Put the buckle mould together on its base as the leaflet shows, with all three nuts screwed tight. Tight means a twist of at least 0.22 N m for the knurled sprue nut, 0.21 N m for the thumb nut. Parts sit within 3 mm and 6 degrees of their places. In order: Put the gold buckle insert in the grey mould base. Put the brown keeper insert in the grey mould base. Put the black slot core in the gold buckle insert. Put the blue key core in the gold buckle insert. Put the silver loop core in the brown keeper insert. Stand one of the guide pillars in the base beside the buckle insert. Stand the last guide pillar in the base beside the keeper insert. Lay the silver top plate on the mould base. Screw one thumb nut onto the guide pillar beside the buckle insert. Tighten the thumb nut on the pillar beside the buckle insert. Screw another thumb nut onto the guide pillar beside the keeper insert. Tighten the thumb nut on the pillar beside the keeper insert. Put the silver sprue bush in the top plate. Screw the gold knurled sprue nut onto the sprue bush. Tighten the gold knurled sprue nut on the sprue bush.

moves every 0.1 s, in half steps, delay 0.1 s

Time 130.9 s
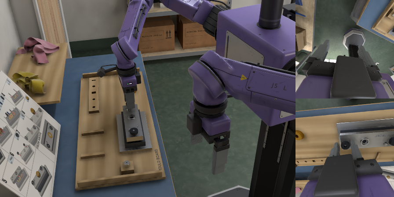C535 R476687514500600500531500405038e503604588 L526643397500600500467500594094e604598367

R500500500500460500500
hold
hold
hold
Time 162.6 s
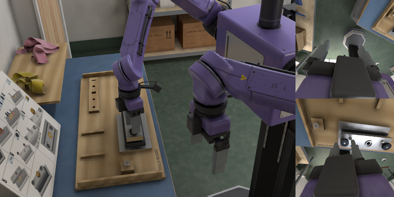C535 R479684475500600500460500592040e506579537 L526643397500600500467500594094e604598367

R501516502e493510500
R501512502
R500506500
hold
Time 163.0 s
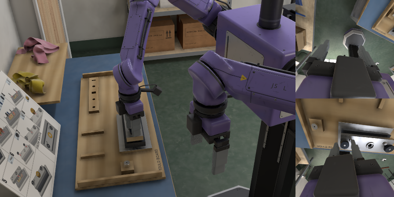C535 R479687475500600500460500592040e505581537 L526644397500600500467500594094e604598367

hold
R500500500
hold
R500500500500500500460
hold
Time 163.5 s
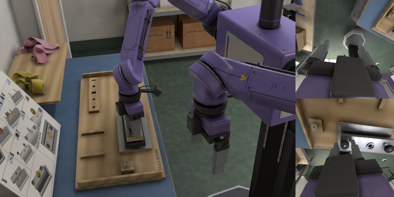C535 R479688475500600500460500592040e505581536 L526643397500600500467500594094e604598367

hold
hold
R501500502500506500500
R501500502500538500500
R501500502500576500500
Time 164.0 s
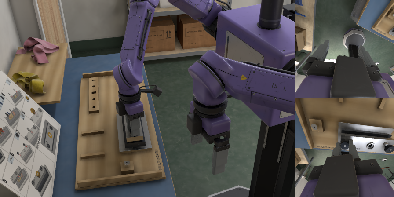C535 R479688475500600500461500592027e505581536 L526643397500600500467500594094e604598367

R498500501501602502500e533476462
R498500501501610502500
R498500501500612500500
R499500503500612500500
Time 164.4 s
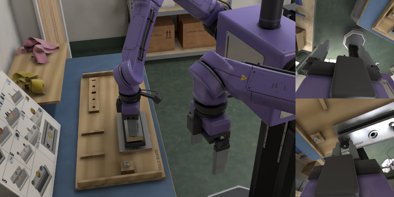C535 R479688475500600500514500599028e510577531 L526643397500600500467500594094e604598367

R500500500500612500500e536486458
R500500500500610500500
R500500500500610500500
R500498500500604500500
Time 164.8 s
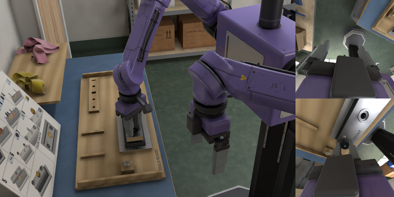C535 R479688476500600500575500567028e517574523 L526643397500600500467500594094e604598367

R500498500500572500500
R500498500500536500500
hold
hold
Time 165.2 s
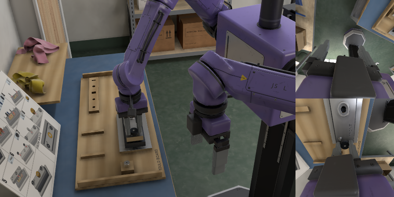C535 R480688476500600500597500524027e522574518 L526644397500600500467500594094e604598367

hold
R500498500500500500514
R500498500500500500511
R500500500
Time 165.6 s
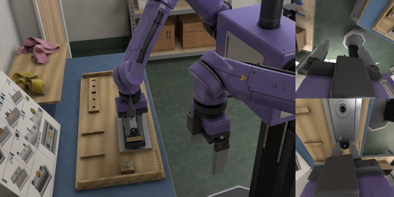C535 R479688476500600500597500523041e522574518 L526643397500600500467500594094e604598367

hold
R500498500
R500484496500498500500
R498470485500494500500
